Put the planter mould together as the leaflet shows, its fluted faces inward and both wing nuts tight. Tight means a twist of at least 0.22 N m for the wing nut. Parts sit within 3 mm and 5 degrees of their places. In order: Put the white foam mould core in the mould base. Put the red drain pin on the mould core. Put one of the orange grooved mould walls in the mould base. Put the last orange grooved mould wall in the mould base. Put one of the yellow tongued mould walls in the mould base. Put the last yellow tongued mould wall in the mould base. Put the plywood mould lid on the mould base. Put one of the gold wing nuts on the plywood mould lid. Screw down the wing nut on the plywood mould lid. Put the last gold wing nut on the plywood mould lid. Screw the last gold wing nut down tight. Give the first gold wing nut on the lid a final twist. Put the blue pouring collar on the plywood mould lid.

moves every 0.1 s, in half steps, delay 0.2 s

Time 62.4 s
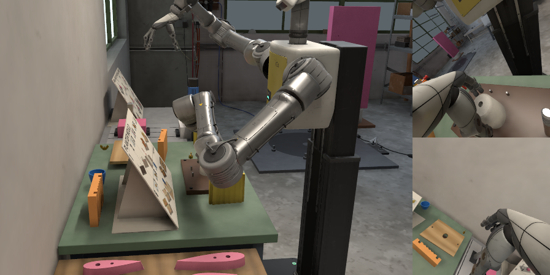C518 R458550704501600500401501487104t509490633i525612635m507613635r489613631e525541771 L507640623501600500439501421076t511495634i526403635m507404635r489457571e516610526

Li500499500m500501500
Lt500503501i498495501m499512498
Lt498509501i494490501m498536480
Lt498512500i493488499m499544460
Lt498510499i493491498m500533456
Lm502525463
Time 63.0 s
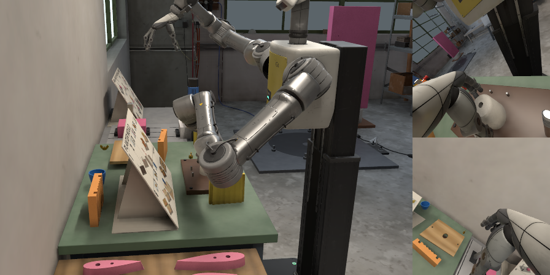C518 R458550704501600500401501487104t509490633i525612635m507613635r489613631e525541771 L507640623501600500439501421075t510500635i523397637m506421630r489457571e516610526

Lm501509480
Lt500501500m501502492
Lt500501500m500500495
L504490502t501496500i500506501m500500497
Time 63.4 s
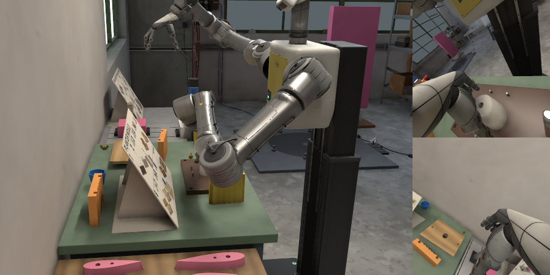C518 R458550704501600500401501487104t509490633i525612635m507613635r489613631e525541771 L507640623501600500439501421073t509509633i516388634m506453587r489457571e516610525

L503466499t501493500i500510501
L499436497t502491501i500511501
L499410502500502500500t502490500i500510500
L501400512500508500500t502489500i500510500
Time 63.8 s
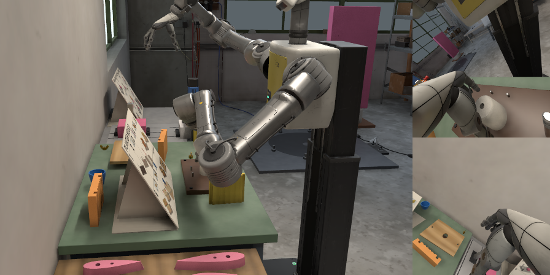C518 R458550705501600500401501487104t509490633i525612635m507613635r489613631e525541771 L507637623501600500439501421066t509505633i516394635m506453580r489457571e515609526

L507406538500518500500t502489500i500510500
L514422562500528500500t502490500i500510500
L519448578500536500500t502490500i500511500
L522470587500538500500t502489500i500511500
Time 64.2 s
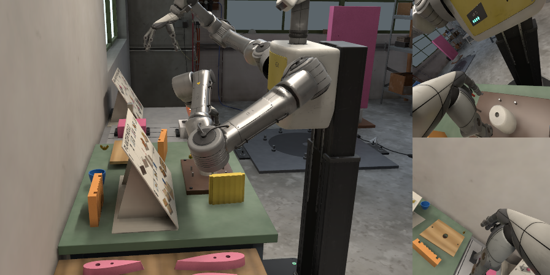C518 R458550704501600500401501487104t509490633i525612635m507613635r489613631e525541771 L507621625500600500436501423048t511494634i516406635m506453580r489457571e505598530

L521486588500540500500t502491500i500511500
L519494587500540500500t501493501i500505500
L520502586502538501500t501493501i500505500e474462608
L522508587502538501500t500502500e481462603
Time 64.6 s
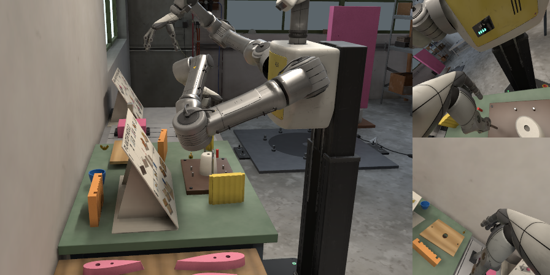C518 R458550704501600500401501487104t509490633i525612635m507613635r489613631e525541771 L510612641501600500419500441028t513481634i516420636m506453580r489457571e494591552

L520520586502538501500t500497499i501510499m500500499r500500499e493476607
L519536583502536501500i500502500m500500501r500500501
L517562575502532501500i499501500m500500501
L514582559504524502500t500493499i500504499m500500499r500500499e514508571
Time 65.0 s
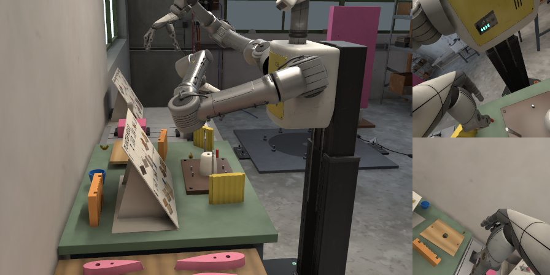C518 R458550704501600500401501487104t509490633i525612635m507613635r489613631e525540771 L514613662501600499405501470020t514476634i517428635m507453580r489457571e491585575

L510594532504514502500t500499501i499499500m500499500r499500500e506500535
L504594509t500499500i500501499r500500499e499492511
L501582498t500501501i500497501m500500501r500500501e500502500
L498560495i500498500e500502500
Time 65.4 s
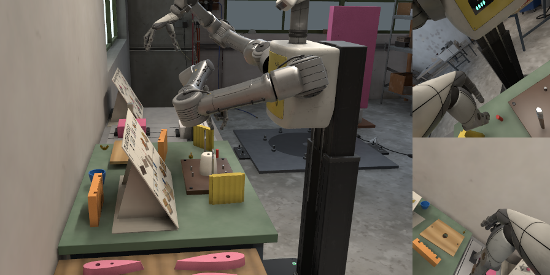C518 R458550705501600500401501487104t509490633i525612635m507613635r489613631e525540771 L517629675501600499401501487012t515470634i517431635m507453579r489457571e493586589

L500534496e500502500
L501510498
hold
hold
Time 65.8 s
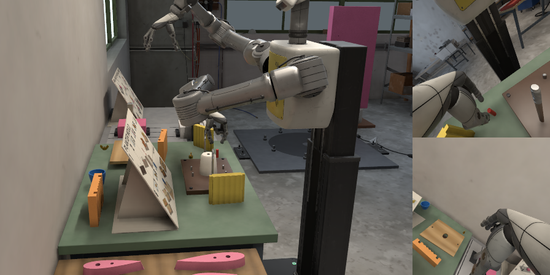C518 R458550704501600500401501487104t509490633i525612635m507613635r489613631e525541771 L516642674500600500401501488015t515471634i517428635m507453580r489457571e493585589

L506514501499500502500e500492509
L510528503e499484515
L508536502e497478519
L504534502e497480514
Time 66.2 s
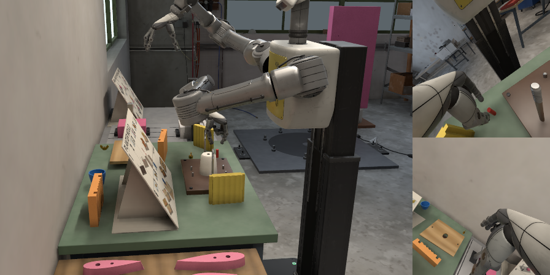C518 R458550704501600500401501487104t509490633i525612635m507613635r489613631e525541771 L517643675500600500401500487015t515471635i517428635m507453580r489457571e493585590

L503530499e501494512
L502520496e502504508
L502510496
hold
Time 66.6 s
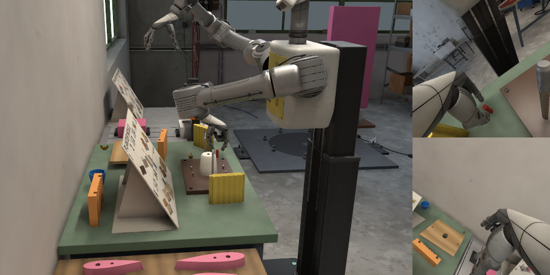C518 R458550704501600500401501487104t509490633i525612635m507613635r489613631e525541771 L517651676500600500401500488015t515471635i517428635m507453580r489457572e492581592

hold
hold
Lt501495500i500502501
Lt501494500i500503501
Lt501494500i500505500
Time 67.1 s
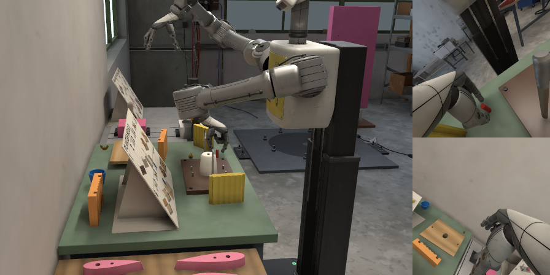C518 R458550704501600500401501487104t509490633i525612635m507613635r489613631e525541771 L517652675500600500401500487015t515471635i517428635m507453580r489457572e492582592

Lt501495500i500507500
Lt501495500i500507500
Lt501495500i501506500
Lt501495500i501507500
